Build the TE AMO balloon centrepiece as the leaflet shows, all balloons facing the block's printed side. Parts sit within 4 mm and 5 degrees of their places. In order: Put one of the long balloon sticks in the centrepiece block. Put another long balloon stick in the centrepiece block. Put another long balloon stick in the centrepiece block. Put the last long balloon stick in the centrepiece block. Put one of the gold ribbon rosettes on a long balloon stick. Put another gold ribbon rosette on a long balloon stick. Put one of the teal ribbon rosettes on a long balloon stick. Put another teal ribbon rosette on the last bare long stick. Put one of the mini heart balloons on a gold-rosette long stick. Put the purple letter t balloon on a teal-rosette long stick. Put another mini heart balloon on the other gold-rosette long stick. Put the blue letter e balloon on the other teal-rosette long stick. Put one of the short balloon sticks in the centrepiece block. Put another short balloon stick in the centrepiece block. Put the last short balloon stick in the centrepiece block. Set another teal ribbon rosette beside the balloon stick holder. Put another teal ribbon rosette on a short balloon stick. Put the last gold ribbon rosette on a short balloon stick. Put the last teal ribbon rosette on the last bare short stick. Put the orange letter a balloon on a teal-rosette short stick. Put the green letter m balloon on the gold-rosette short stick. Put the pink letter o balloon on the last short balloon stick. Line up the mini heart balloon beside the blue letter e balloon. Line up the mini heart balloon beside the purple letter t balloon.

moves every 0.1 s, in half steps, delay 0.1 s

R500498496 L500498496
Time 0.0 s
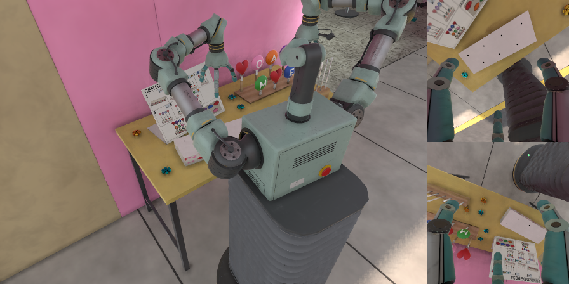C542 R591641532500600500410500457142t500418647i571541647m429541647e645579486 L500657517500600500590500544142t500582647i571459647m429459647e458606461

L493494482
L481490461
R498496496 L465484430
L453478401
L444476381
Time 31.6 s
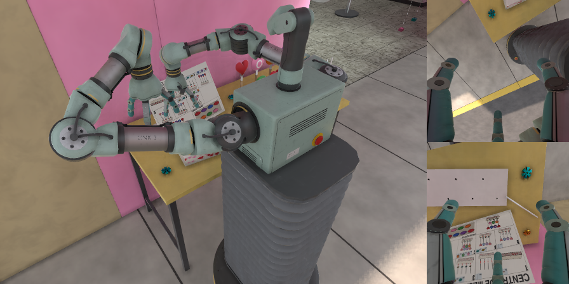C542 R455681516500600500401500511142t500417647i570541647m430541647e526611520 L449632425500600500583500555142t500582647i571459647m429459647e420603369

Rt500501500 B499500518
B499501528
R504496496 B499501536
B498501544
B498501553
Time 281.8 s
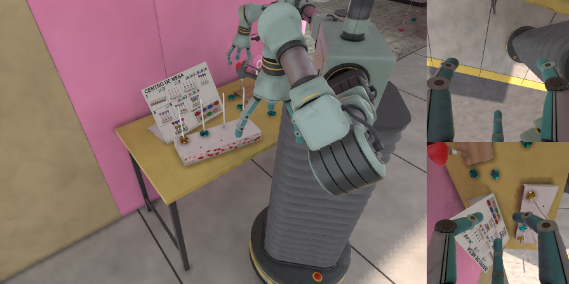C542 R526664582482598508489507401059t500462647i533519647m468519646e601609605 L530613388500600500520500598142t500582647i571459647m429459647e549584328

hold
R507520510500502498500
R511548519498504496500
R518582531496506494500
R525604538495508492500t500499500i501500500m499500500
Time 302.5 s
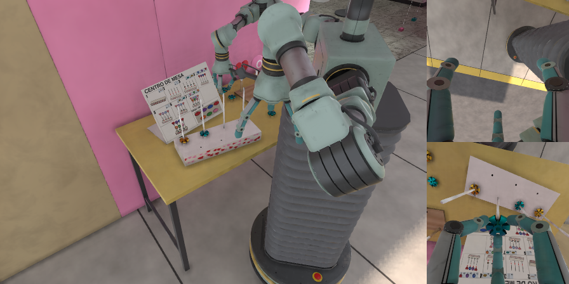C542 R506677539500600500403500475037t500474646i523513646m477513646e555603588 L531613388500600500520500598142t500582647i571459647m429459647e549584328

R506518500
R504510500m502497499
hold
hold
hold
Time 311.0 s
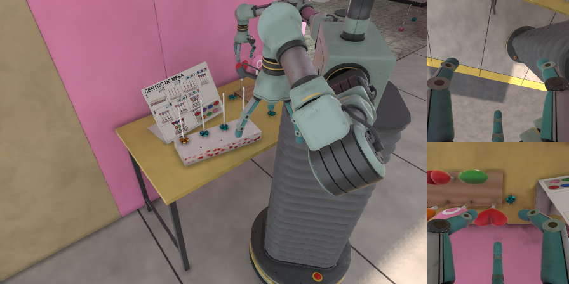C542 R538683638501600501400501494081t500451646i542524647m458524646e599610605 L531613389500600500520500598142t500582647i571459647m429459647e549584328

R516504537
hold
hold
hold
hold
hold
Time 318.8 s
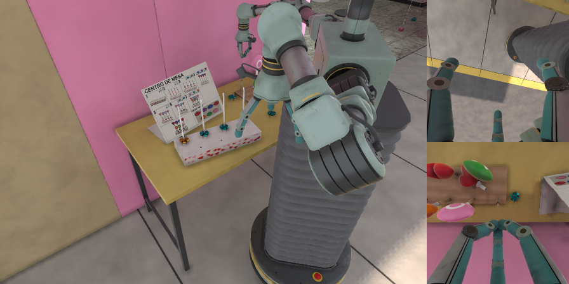C542 R539684643501600500400501494000t500493647i506504648m493504648e596611605 L531613388500600500520500598142t500582647i571459647m429459647e549584328

Rt500504498i495497497m505497497
Rt500490501i507504500m493504500
Rt500470501i521512500m474515501
Rt500461500i532518500m470517500
Ri529517499m470517499
Rt500483498i521512498
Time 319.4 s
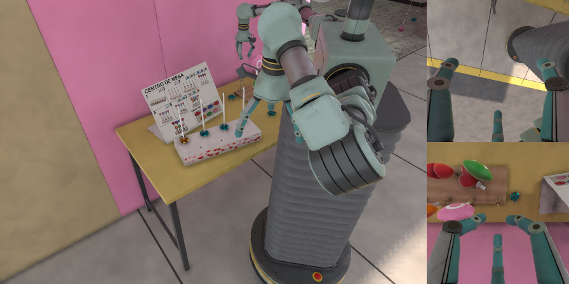C542 R539684643501600500400501494054t500461648i528516648m470517648e596611605 L531613388500600500520500598142t500582647i571459647m429459647e549584328

hold
hold
Ri502501500
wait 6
R502480498
R502466498
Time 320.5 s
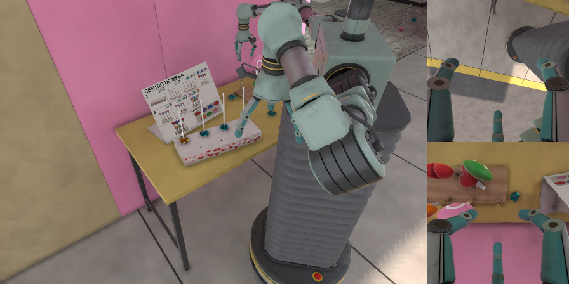C542 R539684643501600500400501494083t500451647i543525647m457525647e596611605 L531613388500600500520500598142t500582647i571459647m429459647e549584328

R502456500
R502456498
R502466498
hold
hold
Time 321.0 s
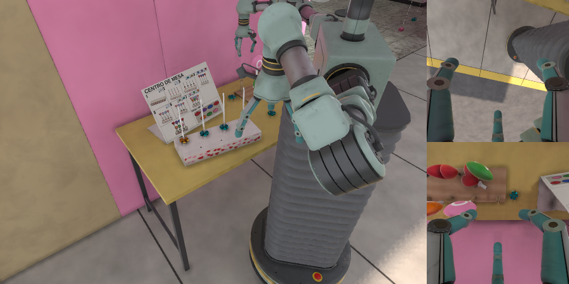C542 R539677643501600500400501494083t500451647i543525647m457525647e598609605 L531613388500600500520500598142t500582647i571459647m429459647e549584328

hold
hold
B499500495
B497501482
B494503465
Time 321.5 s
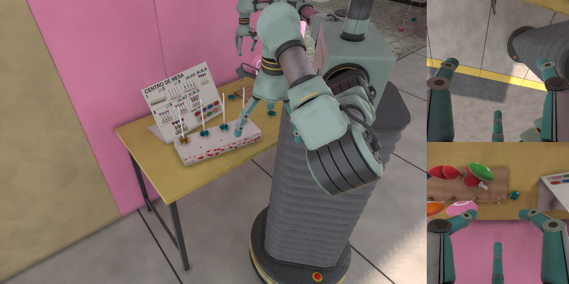C542 R543677644501600500400501496083t500451647i543525647m457525647e601609605 L529613390500600500523500597142t500582647i571459647m429459647e547584329

B492505450
B490506440
B490506439
B491505445
B493503457
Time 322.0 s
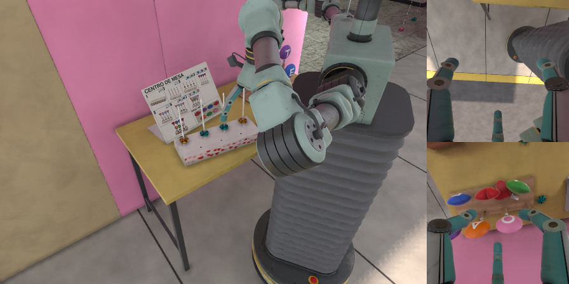C542 R587676649500600500401500517083t500451647i543525647m457525647e635609599 L522612403500600500542500591142t500582647i571459647m429459647e526584340

B496502474
hold
hold
hold
hold
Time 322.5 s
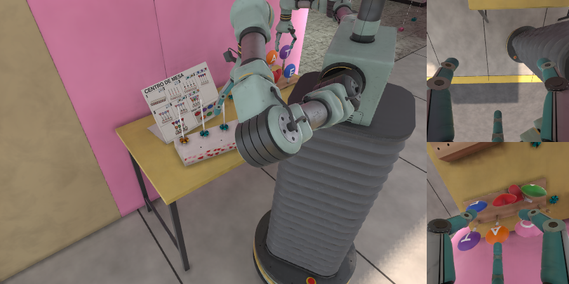C542 R596677649501600500402501521083t500451647i543525647m457525647e642609597 L519613407500600500546500589142t500582647i571459647m429459647e521584344

hold
hold
hold
hold
hold
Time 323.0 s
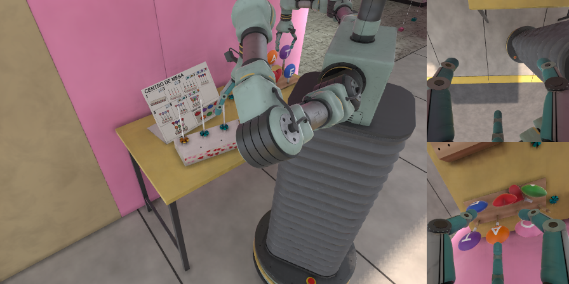C542 R596677649501600500402501521083t500451647i543525647m457525647e642609597 L520613407500600500546500589142t500582647i571459647m429459647e521584343

R498516494500494500500
R493536490500488500500
R487566487500478500500
R481588485500472500500
R479600483500468502500
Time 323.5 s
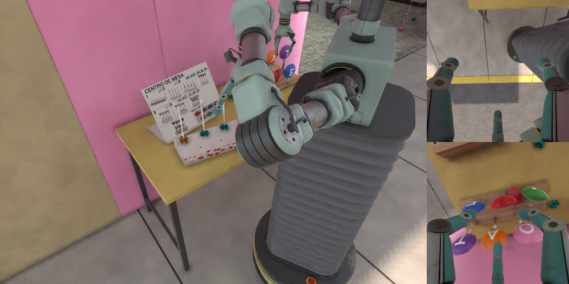C542 R594684648501600500401501514083t500450647i543525647m457525647e641611597 L520613406500600500546500589142t500582647i571459647m429459647e521584343

R479604481500468502500
R483590483500472502500
R487572487500478502500
R491542491
hold
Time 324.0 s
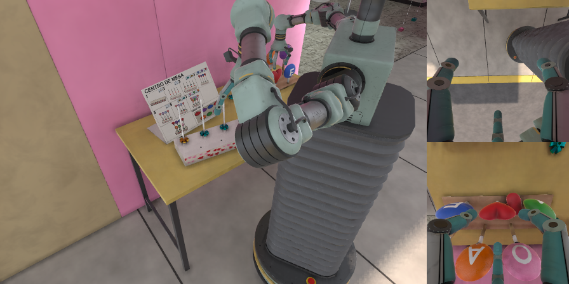C542 R590703646500600499400500494083t500450647i543525647m457525647e636618597 L519613407500600500546500589142t500582647i571459647m429459647e521584343

R500504496502498500500
hold
hold
hold
hold
hold
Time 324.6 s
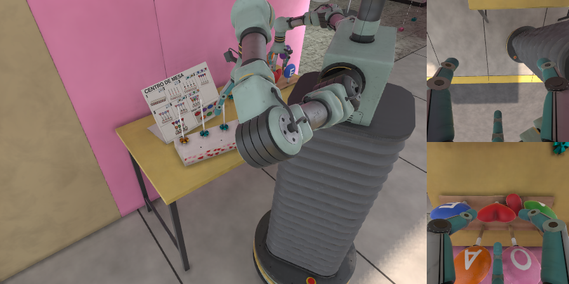C542 R590705645500600500400500492083t500450647i543525647m457525647e635620597 L519613407500600500546500589142t500582647i571459647m429459647e521584343

hold
R504512498
R508528499500502500500
R510542497
R508548497
R506550496
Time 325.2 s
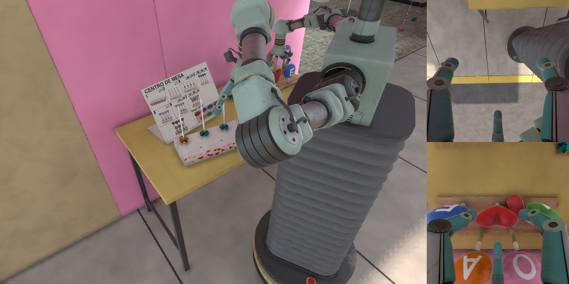C542 R591709645500600500400500493083t500450647i543525647m457525647e634622597 L519613406500600500546500589142t500582647i571459647m429459647e521584343

R504550496
R502548496
R500542496
R502528498e476516498
R500514498
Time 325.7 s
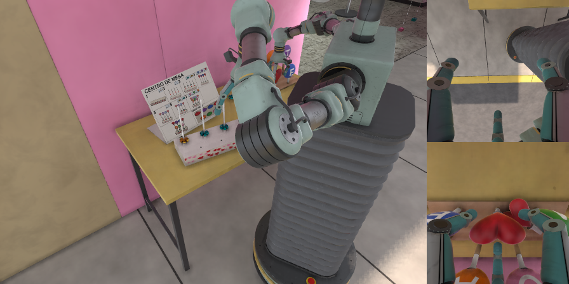C542 R591720645500600500400500493083t500450647i543525647m457525647e630627596 L519613407500600500546500589142t500582647i571459647m429459647e521584343

hold
Rt500504500i496498500m504498500
Rt500505500
Rt500505500i496498500m504498500
Rt500505500i496497500m504498500
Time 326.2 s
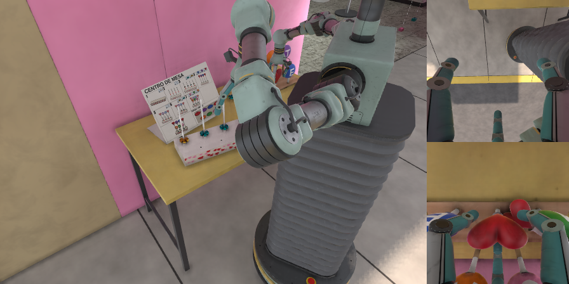C542 R591721645500600500400500493076t500454647i540523647m460523647e629628596 L519613407500600500546500589142t500582647i571459647m429459647e521584343

Rt500505500i496497500m504498500
Rt500505500i496497500m504498500
Rt500506500i496498500m504497500
Rt500506500i495498500m504497500
Rt500506500i495498500m505497500
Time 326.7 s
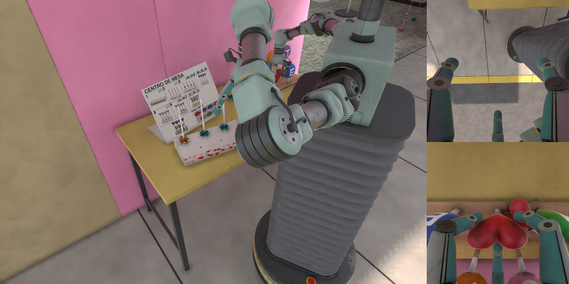C542 R591721645500600500400500493063t500462647i535520647m465520647e629628596 L519613407500600500546500589142t500582647i571459647m429459647e521584343

Rt500506500i495498500m505498500
Rt500506500i496497500m505498500
Rt500506500i496497500m505497500
Rt500506500i496497500m505497500
Rt500502500i499500500m501499500
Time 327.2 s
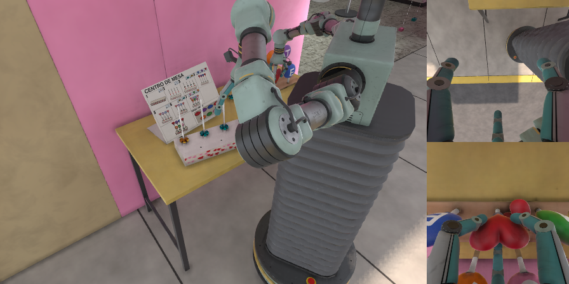C542 R591721645500600500400500493048t500471647i529516647m470518647e629628596 L519613407500600500546500589142t500582647i571459647m429459647e521584343

Rt500504498i495498498m505496498
Rm506496498
hold
Ri497499499m505497498
hold
R502490496
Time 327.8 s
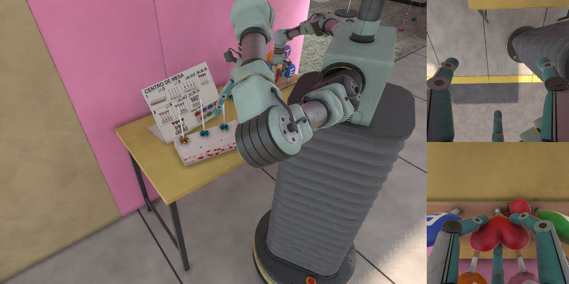C542 R591721645500600500400500493047t500471646i528516646m470517647e629628596 L519613407500600500546500589142t500582647i571459647m429459647e521584343

R502482496
R500478498
hold
hold
R502494498
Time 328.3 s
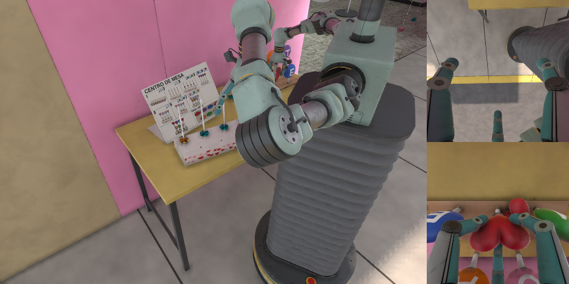C542 R591719645500600500400500493048t500471646i528516646m470518647e630627596 L520613407500600500546500589142t500582647i571459647m429459647e521584343

hold
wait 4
R500482498
R500466498
R500446498
R500434496
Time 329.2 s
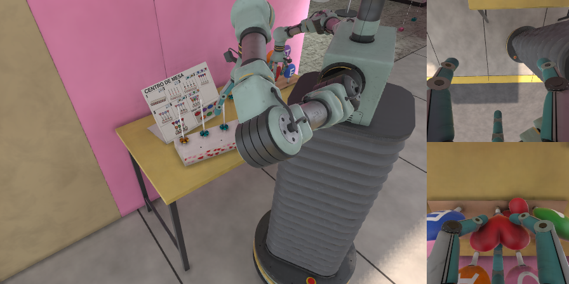C542 R591717645500600500400500493047t500471646i528516646m470518647e631625597 L519613407500600500546500589142t500582647i571459647m429459647e521584343

R502428496i496500500m505496499
R502434496
R504452498
hold
hold
